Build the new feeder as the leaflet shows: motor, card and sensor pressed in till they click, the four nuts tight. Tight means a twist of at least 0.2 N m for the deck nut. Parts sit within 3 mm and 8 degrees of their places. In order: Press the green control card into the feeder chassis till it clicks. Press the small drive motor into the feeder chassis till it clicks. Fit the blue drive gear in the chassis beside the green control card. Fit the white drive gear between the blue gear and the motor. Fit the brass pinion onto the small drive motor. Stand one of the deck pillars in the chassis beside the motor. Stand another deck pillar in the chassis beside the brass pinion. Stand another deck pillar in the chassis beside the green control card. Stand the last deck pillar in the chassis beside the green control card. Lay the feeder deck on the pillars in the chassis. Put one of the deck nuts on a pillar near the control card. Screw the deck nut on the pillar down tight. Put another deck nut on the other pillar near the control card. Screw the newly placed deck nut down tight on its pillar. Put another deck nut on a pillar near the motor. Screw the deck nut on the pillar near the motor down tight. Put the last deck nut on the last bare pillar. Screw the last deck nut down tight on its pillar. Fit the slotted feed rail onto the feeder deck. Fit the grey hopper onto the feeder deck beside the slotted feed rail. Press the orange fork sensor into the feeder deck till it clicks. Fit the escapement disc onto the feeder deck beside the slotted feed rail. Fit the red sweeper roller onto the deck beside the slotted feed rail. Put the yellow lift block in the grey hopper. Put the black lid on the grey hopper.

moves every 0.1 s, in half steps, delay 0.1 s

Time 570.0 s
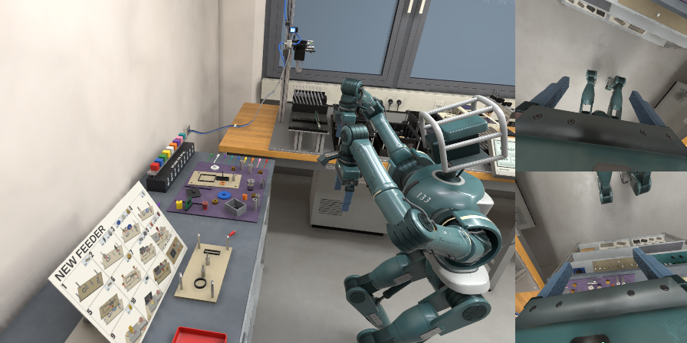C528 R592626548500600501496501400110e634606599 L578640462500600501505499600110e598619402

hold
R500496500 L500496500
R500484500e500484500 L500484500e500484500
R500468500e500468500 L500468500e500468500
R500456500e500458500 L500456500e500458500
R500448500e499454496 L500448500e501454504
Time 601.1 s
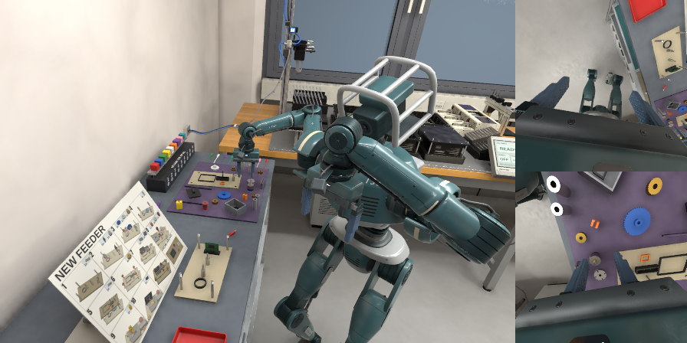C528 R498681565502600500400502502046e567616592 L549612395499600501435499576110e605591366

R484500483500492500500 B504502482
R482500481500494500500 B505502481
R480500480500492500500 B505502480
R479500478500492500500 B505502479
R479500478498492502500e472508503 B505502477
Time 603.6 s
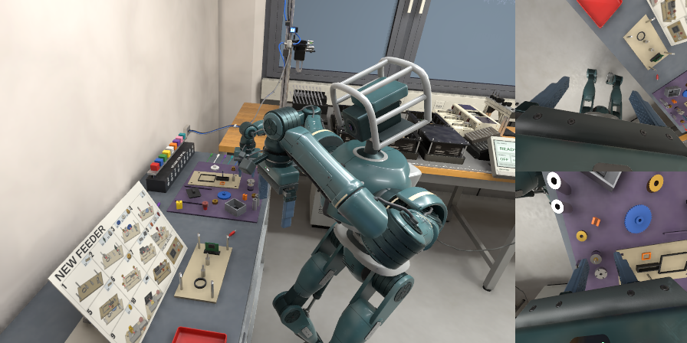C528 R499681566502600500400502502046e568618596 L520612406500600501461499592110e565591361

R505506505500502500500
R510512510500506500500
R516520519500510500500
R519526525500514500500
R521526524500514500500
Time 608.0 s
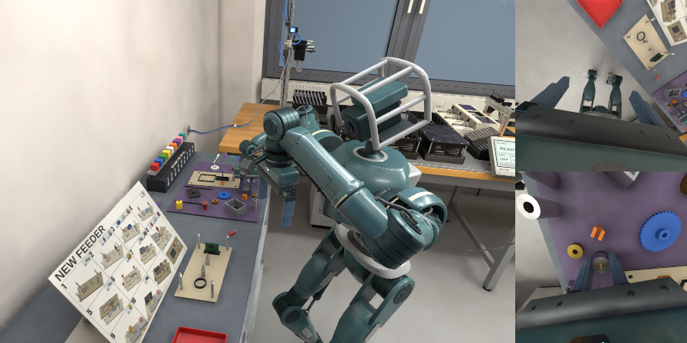C528 R500701564501600500400501497028e562618596 L520612406500600501461499592110e565591361

R500440500e522504500
R497424494e518502500
R489430474500502498500
R474444448
R464468430500504500500
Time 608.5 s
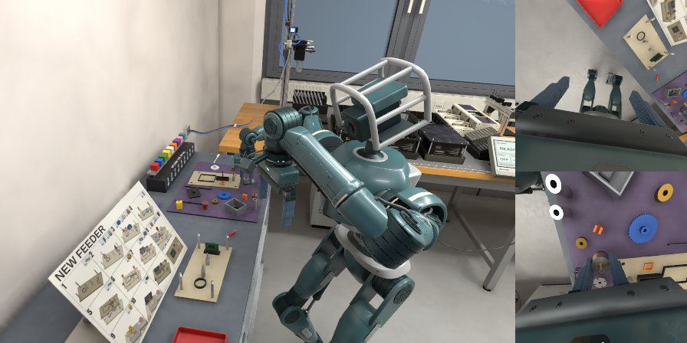C528 R499685562501600500400501497028e564619596 L520612406500600501461499592110e565591361

R458488419500504500500
R457496415500504500500
R455496415500504500500
R457494415500504500500
R459494414500506500500
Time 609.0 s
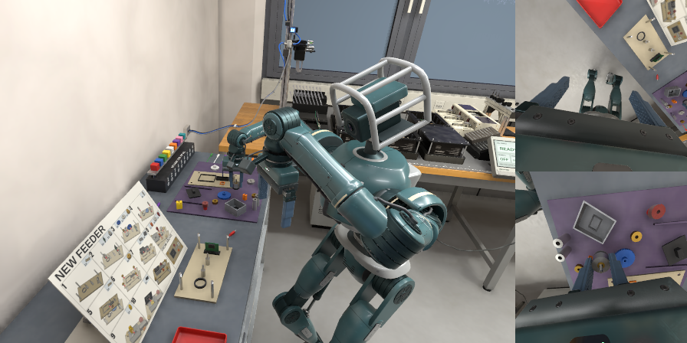C528 R489681543502600500400502500028e541622593 L520612406500600501461499592110e565591361

R463496414
R465496413498504502500
R468494410498504502500
R472494410500504500500e421508440
R474496409500504500500e426504435
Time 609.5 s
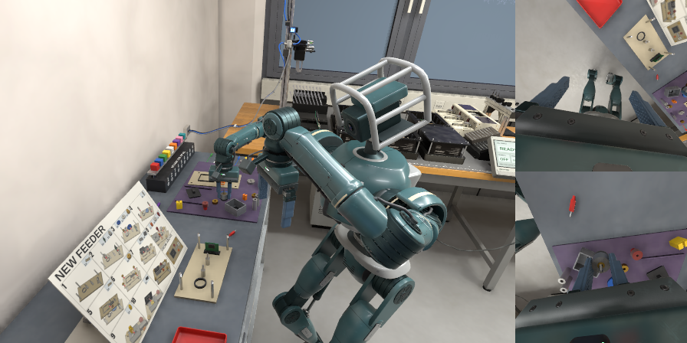C528 R478679517502600500400502505028e517627581 L520612406500600501461499592110e565591361

R476496409e434506433
R480498408498504500500e440508430
R484500407498504500500
R487498403500504502500
R489496404
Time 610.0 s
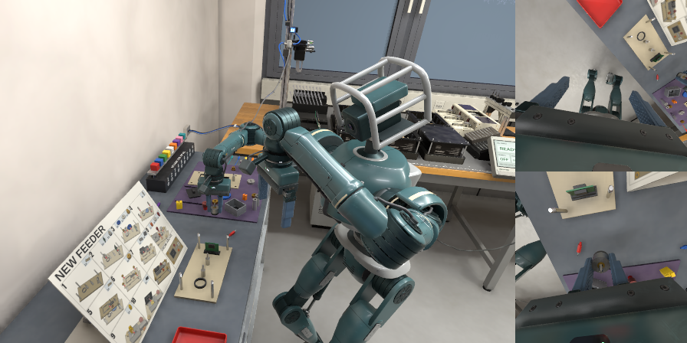C528 R472679494502600500400502509028e499629562 L520612406500600501460499592110e565591361

R491498404500504500500
R492500406
R492498406498502500500
R494498405498502502500
R495500403498504502500
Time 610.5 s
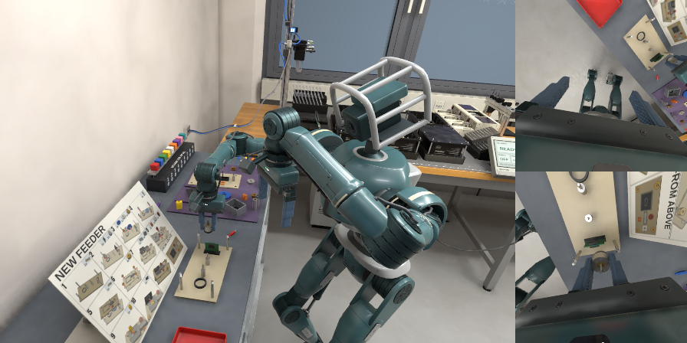C528 R469678466502600500401502512028e488630539 L520612406500600501461499592110e565591361

R495500403
R495500403500502500500
R496502407500504500500
R498518415
R496536427498502500500
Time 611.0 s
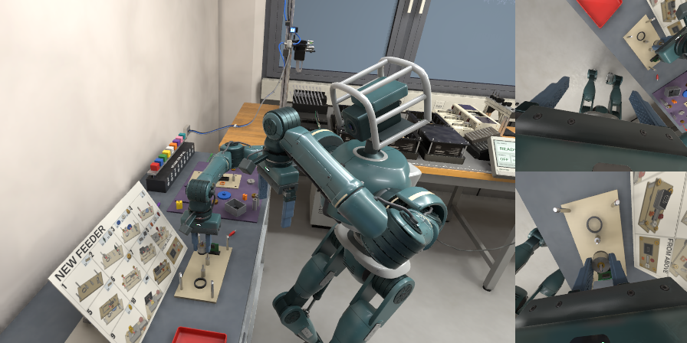C528 R468678440502600501401502515028e486630513 L520612406500600501461499592110e565591361

R497552456
R499556484
R500544498
R500530502
R500514500
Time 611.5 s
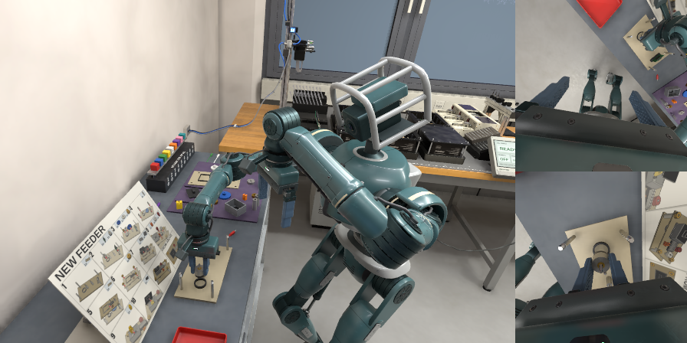C528 R467690430502600500401502516028e488635503 L520612406500600501461499592110e565591361

hold
hold
hold
R500502502
R498508502
R498514500
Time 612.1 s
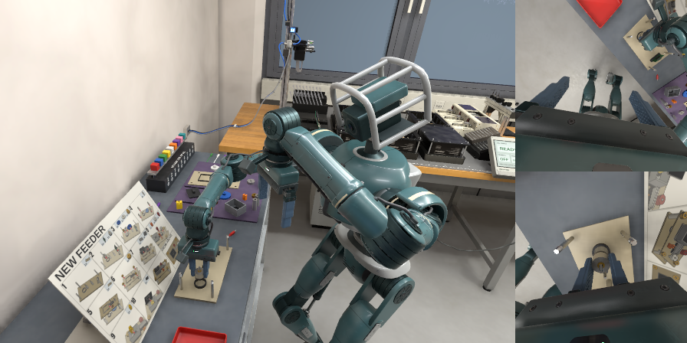C528 R467693430502600500401502516028e488636503 L520612406500600501461499592110e565591361

R500516500
R500514500
R500514500
R500510500
R500506500
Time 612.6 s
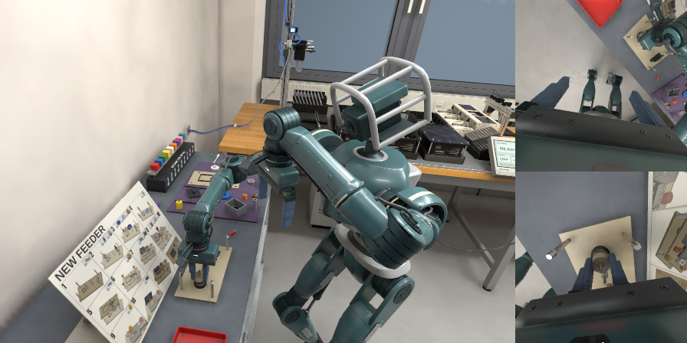C528 R467697430502600500401502516028e488638503 L520612406500600501461499592110e565591361

R500504500
hold
hold
R500498500
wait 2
R500500500
R500504500
R500508500
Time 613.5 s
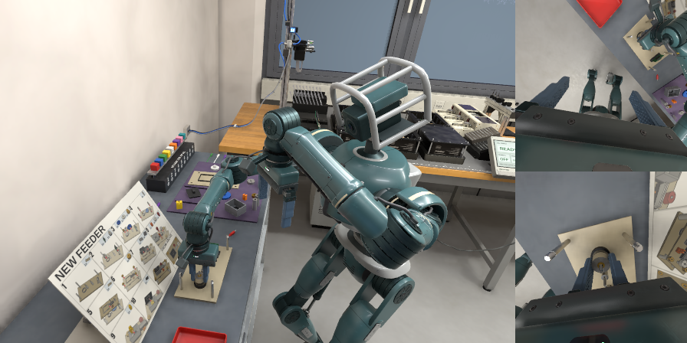C528 R467697430502600500401502516028e488639503 L520612406500600501461499592110e565591361

R500508500
R500506500
R500508500
hold
hold
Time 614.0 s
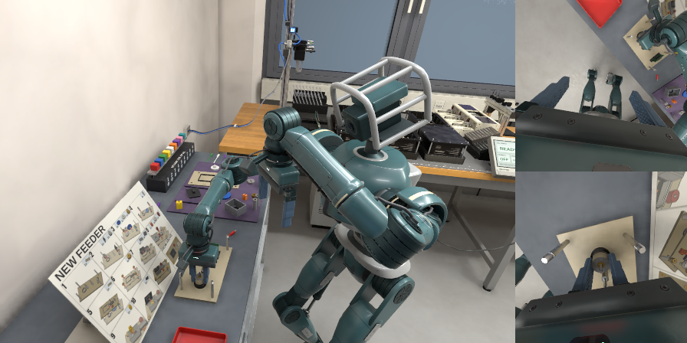C528 R467699430502600500401502516028e488639503 L520612406500600501461499592110e565591361

R500502498
R500502498
R500506498
R500508498
hold
hold
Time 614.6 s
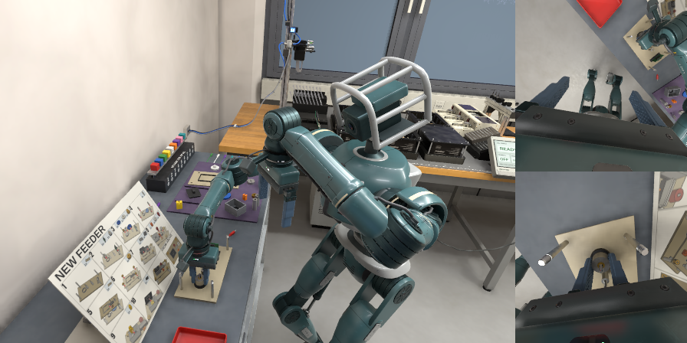C528 R467700430502600500401502516028e489640502 L520612406500600501461499592110e565591361

R498508500500500500500
R498508500
R500510500
R500512500
R500514502
R500516502502500500500
R500518502
R500520502
R501522504502502498500
R501524504
R498502498500500500500
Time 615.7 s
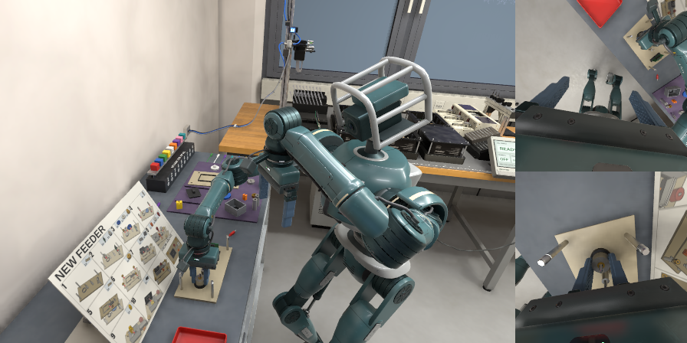C528 R467700430502600500401502516028e489640502 L520612406499600501461499592110e565591361

hold
hold
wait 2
R498500498
hold
R498498498
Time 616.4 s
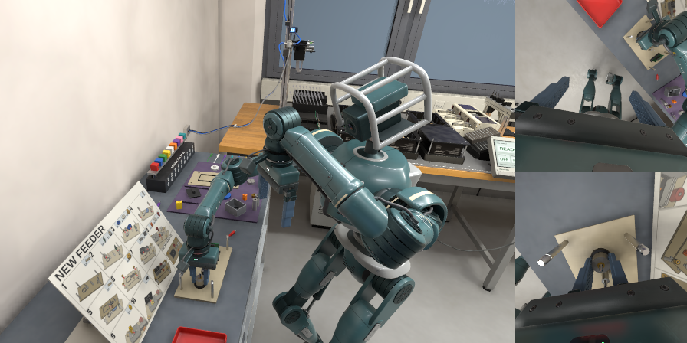C528 R467700430502600500401502516028e489640503 L520612406500600501461499592110e565591361

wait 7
R498496498
hold
hold
R498494498
hold
hold
hold
hold
R500500500
hold
hold
hold
R500500500500500500514
hold
hold
hold
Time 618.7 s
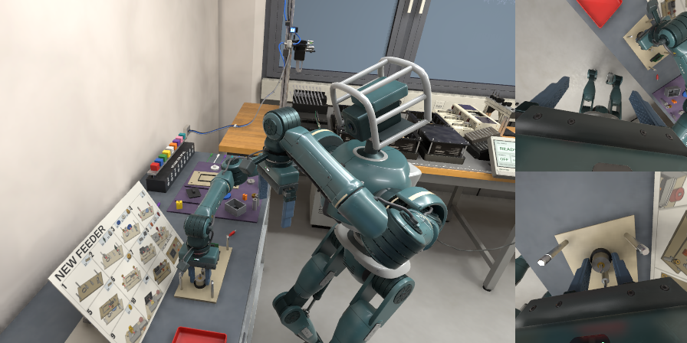C528 R467700430501600500401501516042e489640503 L520612406500600501461499592110e565591361

R500492500
R498476500
R498452500
R498430500
R500420508
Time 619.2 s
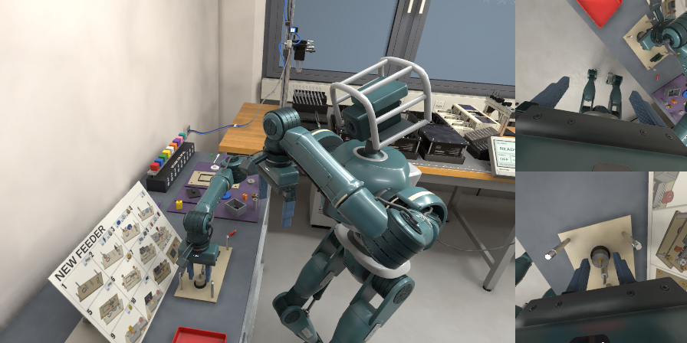C528 R467695430502600500401502516042e488637503 L520612406500600501461499592110e565591361

R500428533
R502450561
R500474584
R502492593
R501502600
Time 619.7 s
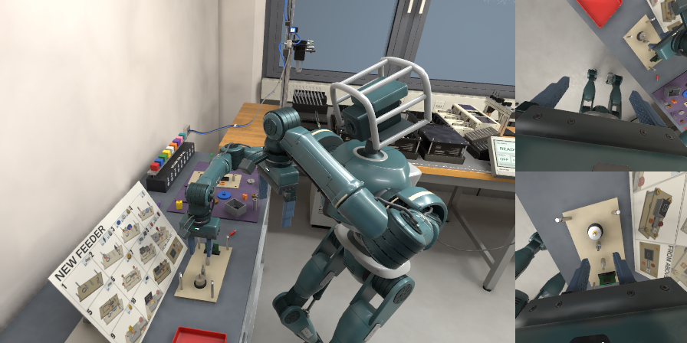C528 R467679442501600500401501516042e486630515 L520612406500600501461499592110e565591361

R501502600
R501502598
R502500595500500498488
R501500598
R501502598502500500500
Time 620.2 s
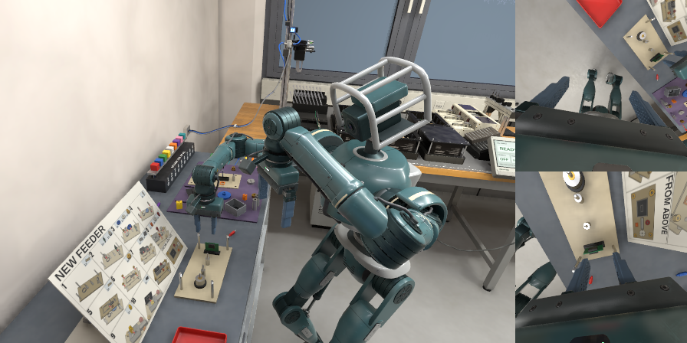C528 R468679468501600499401501516040e489631541 L520612406500600501461499592110e565591361

R503504599
R503502597
R503504597
R505506597
R507506598
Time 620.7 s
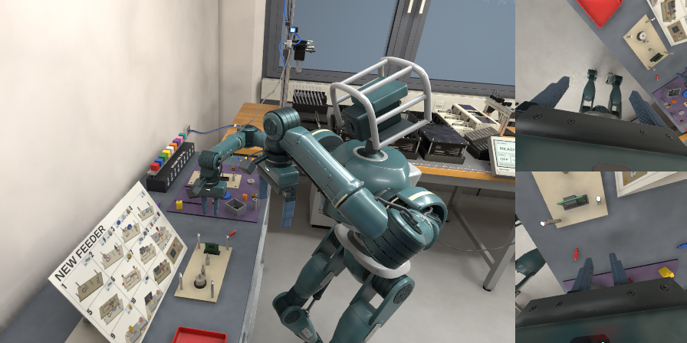C528 R468680495501600500401501516030e500630564 L520612406500600501461499592110e565591361

R509506596
R511510596
R509510596
R511510598
R513508597
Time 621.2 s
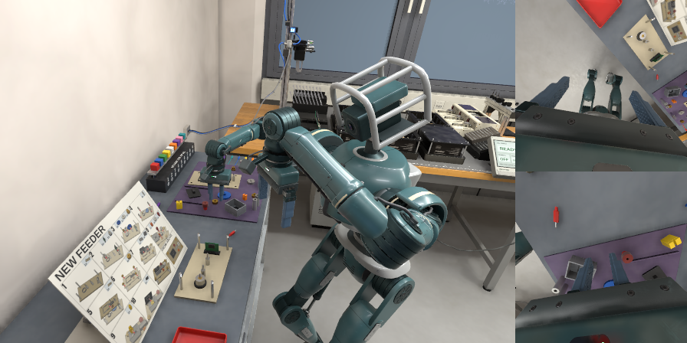C528 R471682521501600500401501516030e517628581 L520612406500600501461499592110e565591361

R513510597
R513512597
R511512598
R511516588
R508530562e535496514
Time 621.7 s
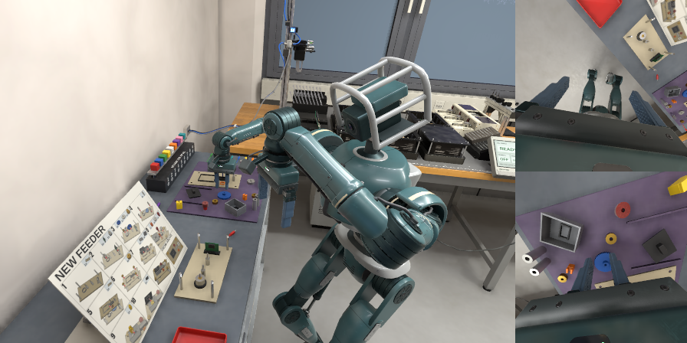C528 R474685545502600500401502515030e535622591 L520612406500600501461499592110e565591361

R505540538
R501536518
R501522506
R500510500
hold
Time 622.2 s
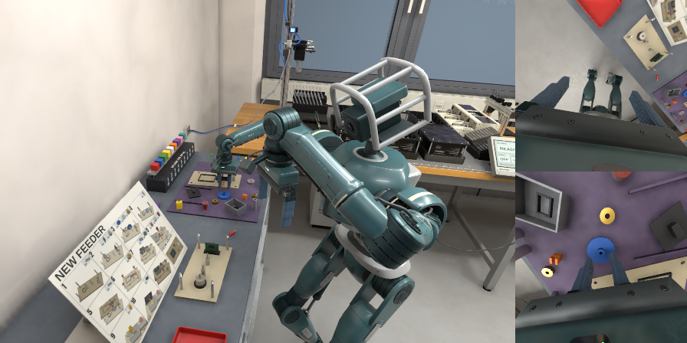C528 R475693558502600500401502516030e540622593 L520612406500600501461499592110e565591361

hold
R500506498500500500496
R500512498
R500522498
R502528498
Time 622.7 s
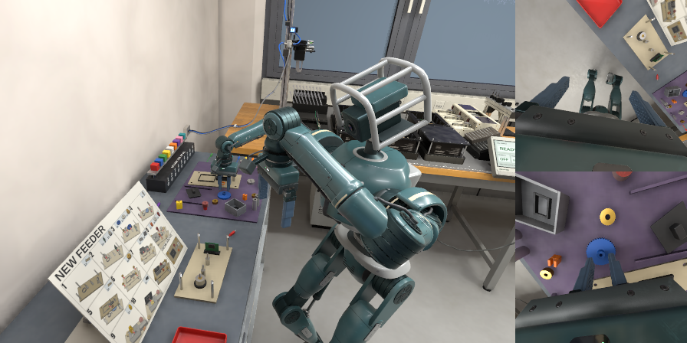C528 R475695557502600500401502516026e539622593 L520612406500600501461499592110e565591361

R502528498
R500522500
R500516500
R500510500
R500508500
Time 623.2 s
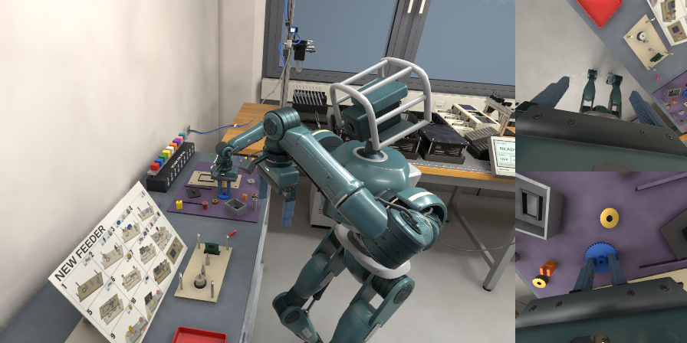C528 R475701557502600500401502516026e538622592 L520612406500600501461499592110e565591361

hold
R500508500500500500474
hold
hold
hold
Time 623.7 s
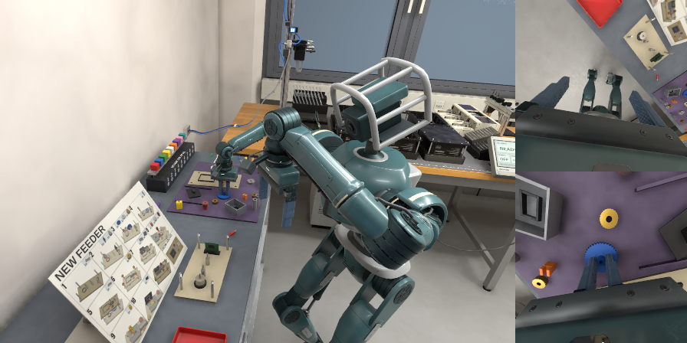C528 R475701557501600500401501516015e537622592 L520612406500600501461499592110e565591361

hold
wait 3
R500492502
R500472502
R500442500
R502420498
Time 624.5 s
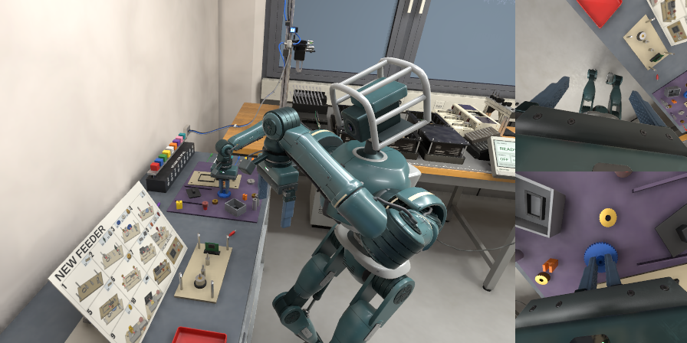C528 R475697557501600500401501516015e538622593 L520612406500600501461499592110e565591361

R500414482
R499422462
R498450435
R495478413
R495496403
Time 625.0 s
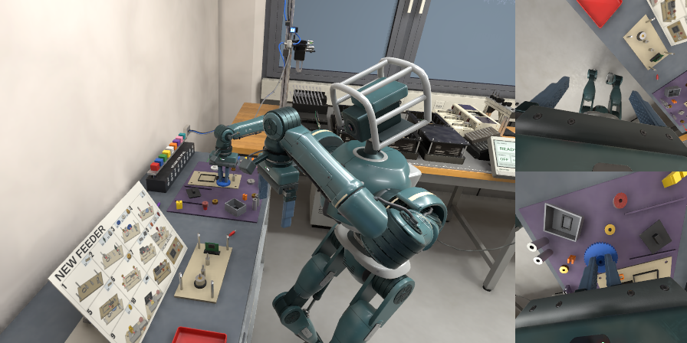C528 R475678547501600500401501516015e537622592 L520612406500600501461499592110e565591361

R497500403
R496502405
R495502403e431512458
R495500401e429508451
R495500403
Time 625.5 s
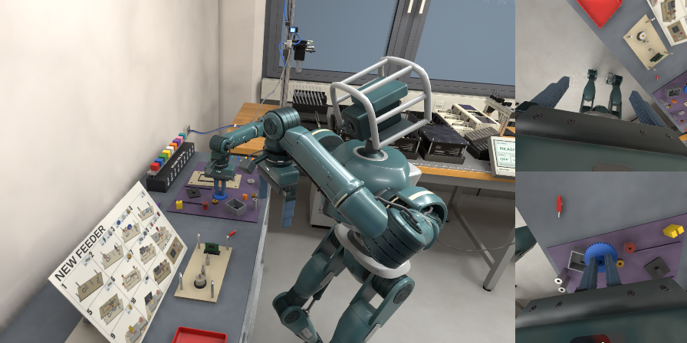C528 R474678520502600500401502516015e519627583 L520612406500600501461499592110e565591361

R495500403
R496498405
R495498403
R496498405e445504427
R495498403
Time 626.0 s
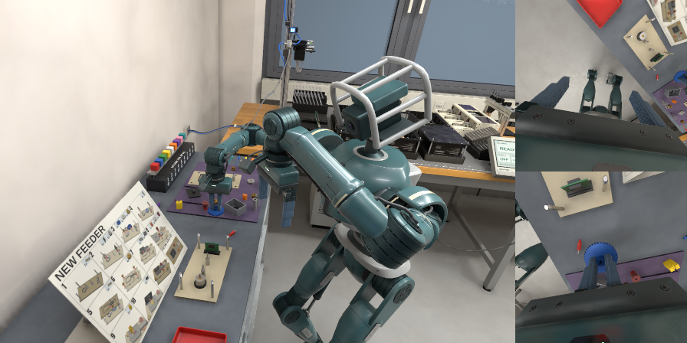C528 R473678494502600500401502516015e502630566 L520612406500600501461499592110e565591360

R497498403
R497498403
R498500405
R496506405
R495514409
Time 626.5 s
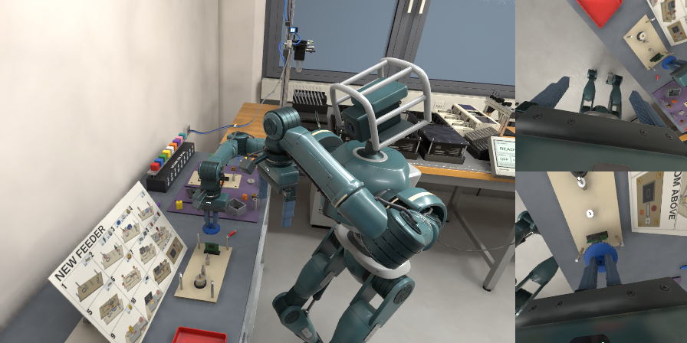C528 R472678470502600501401502516015e489631543 L520612406500600501461499592110e565591361

R496526425
R496536448
R496532468
R497520482
R498510492
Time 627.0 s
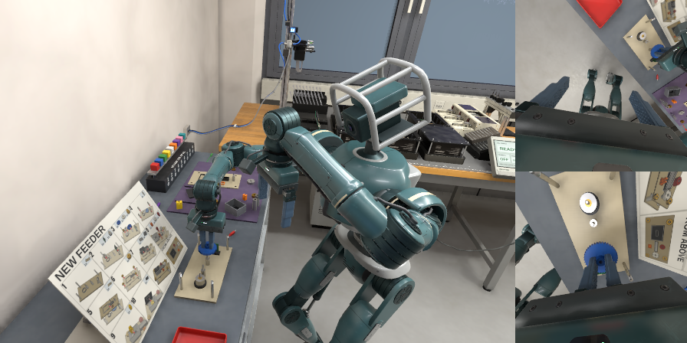C528 R470684453502600500401502516015e486635527 L520612406500600501461499592110e565591361

hold
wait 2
R502502500
R502504500
R502506498
R502508498
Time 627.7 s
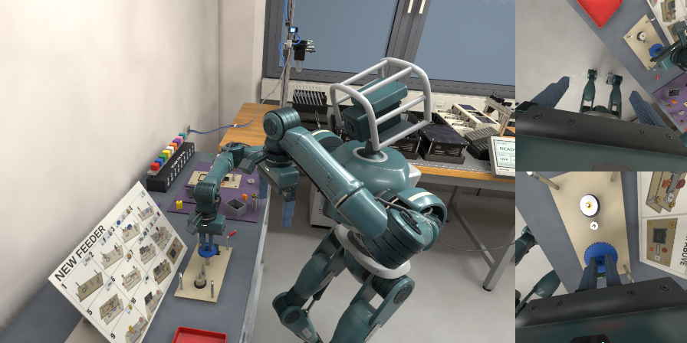C528 R470686452501600500401501516015e486635526 L520612406500600501461499592110e565591361

R502508500
R500506500
R500506500
R500508500
R500508500
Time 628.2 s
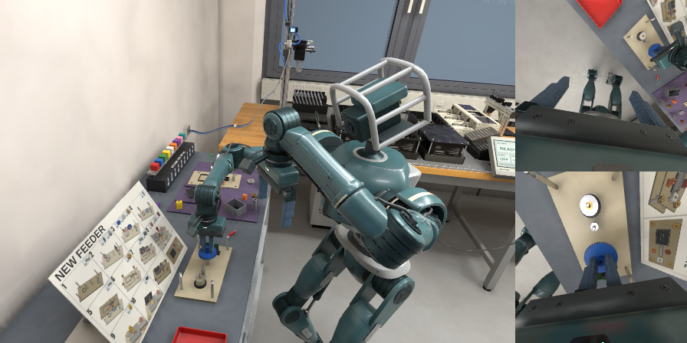C528 R471688451501600500401501516015e486636526 L520612406500600501461499592110e565591361

R502510500
R502508500
R502508500
R502508500
R502508498
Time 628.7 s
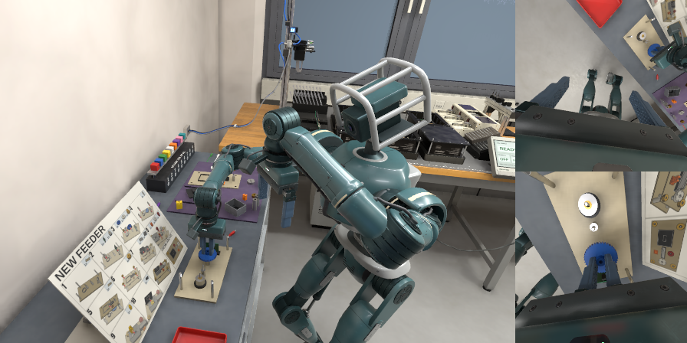C528 R470690452501600500401501516015e486637526 L520612406500600501461499592110e565591361

R502508498
R502508500
R502508500
R502508500
R502508498
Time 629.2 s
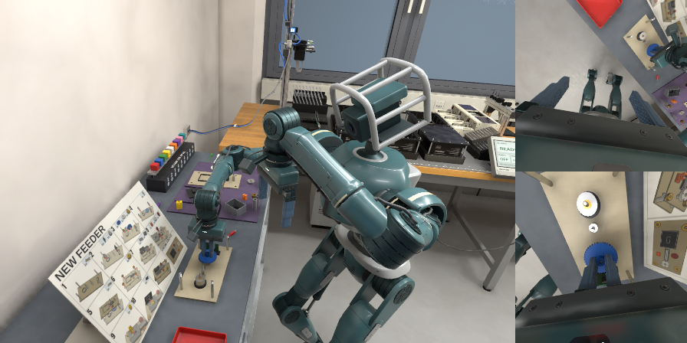C528 R470692452501600500401501516015e487638526 L520612406500600501461499592110e565591361

R502508498
R502506500
R500500500
hold
hold
hold
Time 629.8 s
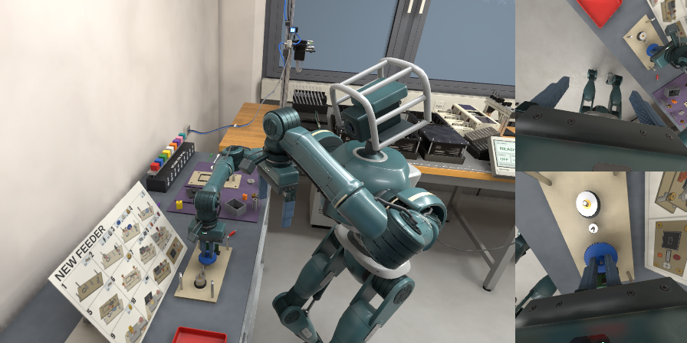C528 R470693452501600500401501516015e487639526 L520612406500600501461499592110e565591361

hold
hold
R502500498500500500514
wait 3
R498490502
R498476502
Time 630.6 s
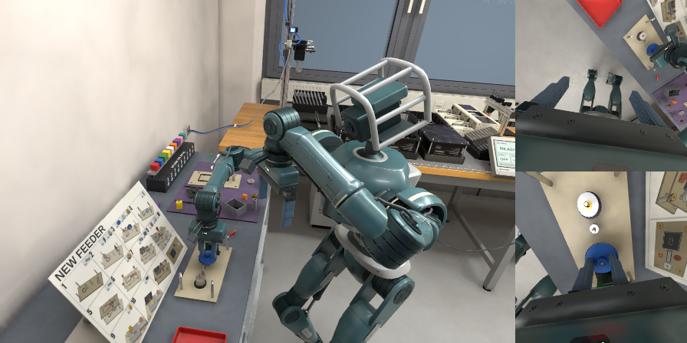C528 R471693451501600500401501516029e487639525 L520612406500600501461499592110e565591361

R499456506
R499436516
R494442542
R488470574
R484492595
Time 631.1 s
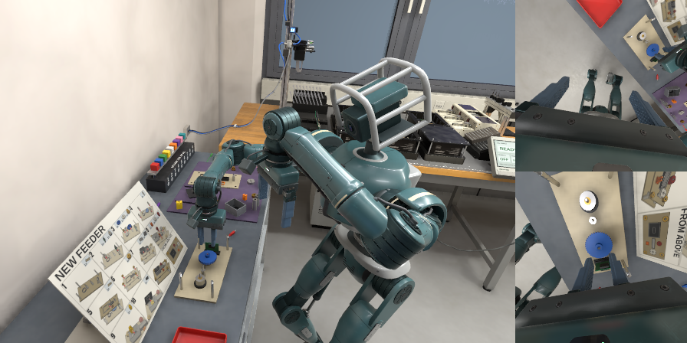C528 R470681456501600500401501516029e486633530 L520612406500600501461499592110e565591361

R483500599
R483502599
R485502599
R485500599
R484500597
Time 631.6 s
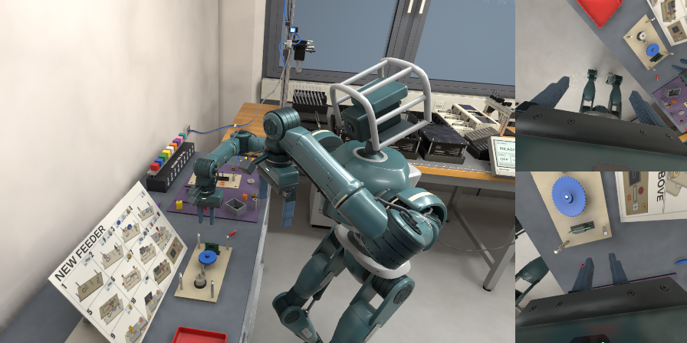C528 R466680482501600500401501516029e493632553 L520612406500600501461499592110e565591361

R486500596
R487500598
R489502598
R489504598
R488504596
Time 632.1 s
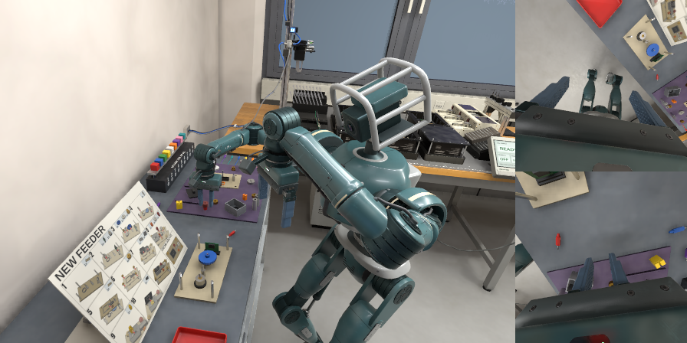C528 R462681509501600500401501516029e505631571 L520612406500600501461499592110e565591361

R489504598
R489504600
R491502600
R493502599
R494504597
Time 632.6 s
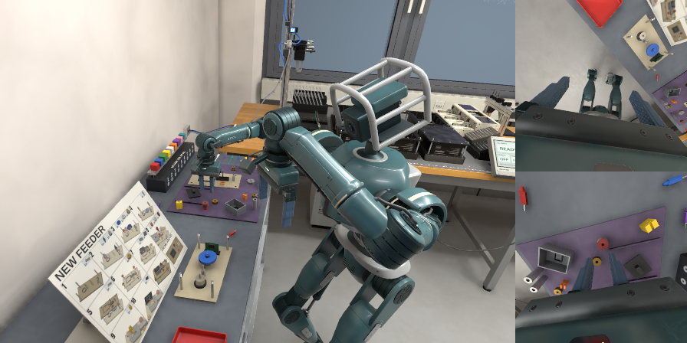C528 R459682535501600500401501516029e518628583 L520612406500600501461499592110e565591361

R495504599
R495504601
R498504602
R499504600
R501506598
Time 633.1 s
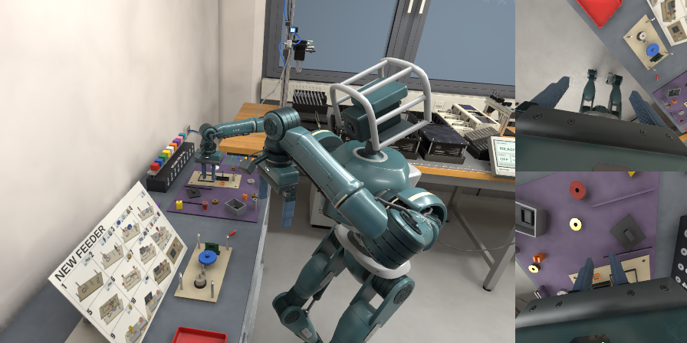C528 R458683562501600500401501516029e529625589 L520612406500600501461499592110e565591361

R501506600
R499506600
R499506598
R499506600
R498504596
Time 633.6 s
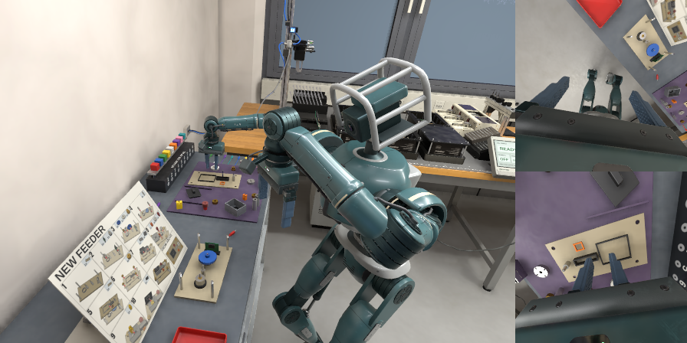C528 R458684589502600500401502516029e533623591 L520612406500600501461499592110e565591361

R499504598
R498506596
R499514588
R499526565
R498532541
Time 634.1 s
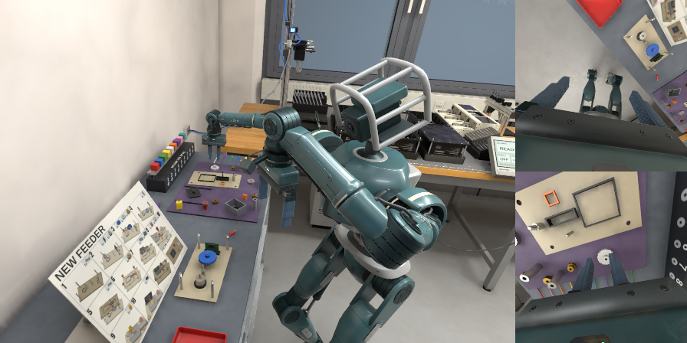C528 R458686615502600499401502516029e528625588 L520612406500600501461499592110e565591361

R497530517
R499520504
R500508502
hold
hold
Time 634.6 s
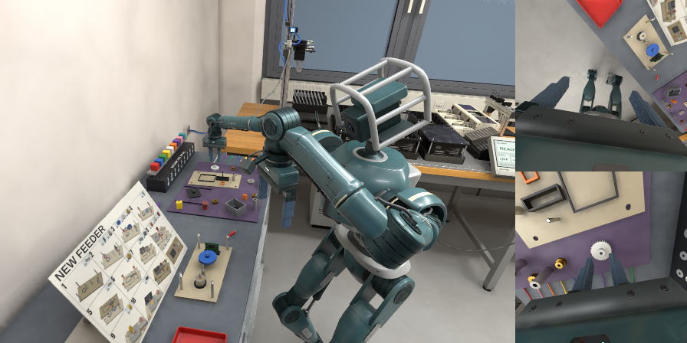C528 R458692621501600500401501516029e524628586 L520612406500600501461499592110e565591361

R500506498
R500512498
R500522498
R498528500
R500528500
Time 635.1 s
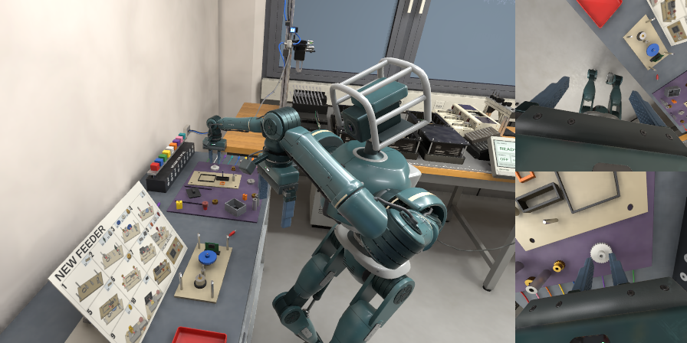C528 R458696620501600500401501516029e523628586 L520612406500600501461499592110e565591361

R500524500
R500516500
R498510500
hold
hold
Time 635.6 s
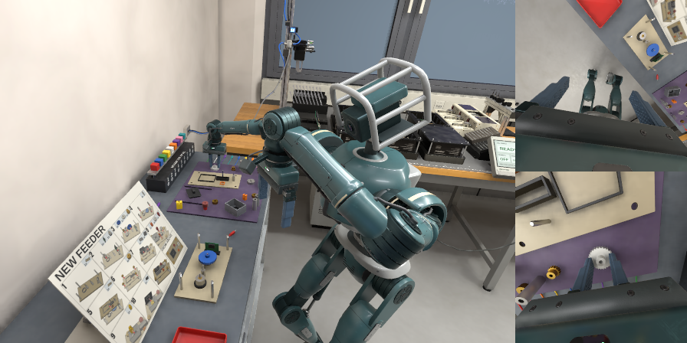C528 R458700620501600500401501516029e522630585 L520612406500600501461499592110e565591361

R500500500500500500471
hold
hold
hold
hold
hold
